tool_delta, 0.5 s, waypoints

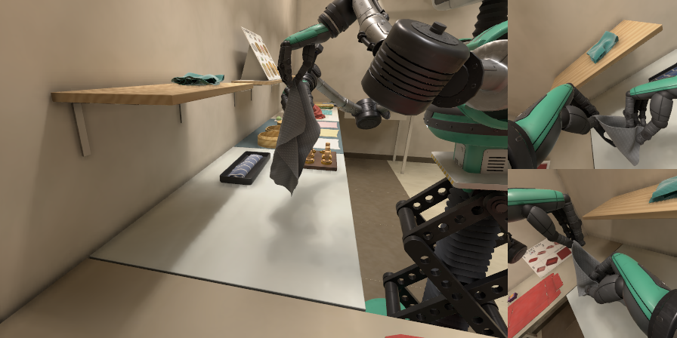R 140 96 758, 29 50 -81, -94 0 -34, 0, tips 15 37 124, 21 52 126, 4 52 125, -12 51 122, -28 53 109. L 91 23 719, -17 98 3, 97 18 -17, 0, tips 13 -37 125, 19 -49 125, 3 -48 126, -12 -47 121, -28 -49 110. Base. Camera 406, 0 33 94, 100 0 0

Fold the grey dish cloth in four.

R499502500500500500501t500512497i500491497m500494499r500496500l500496500 L500500500t504478491i500512495m501507496r500499500l500500500
